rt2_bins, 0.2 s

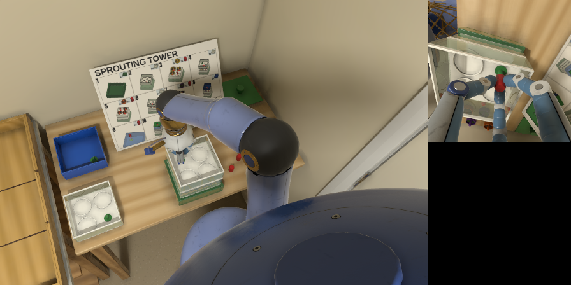R 407 71 148, -3 -8 -100, 96 -29 0, 12, tips 0 -14 146, 13 8 146, -11 7 146. Base. Camera -35 242 1047, 42 -27 -86, -41 -91 9

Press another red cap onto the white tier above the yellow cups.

0 128 128 124 128 128 128 254 128 128 128 128 128 128 128 128 128 128 128 128
